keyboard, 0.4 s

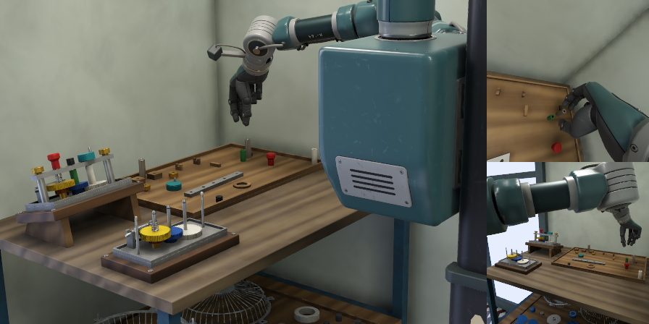R -14 405 1806, 0 100 2, -32 -2 95, 26, tips 15 26 124, 24 67 125, 6 67 125, -10 40 66, -21 39 59. Camera 518, -1 27 96, 100 3 0

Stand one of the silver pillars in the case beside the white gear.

> d7 f31 w29
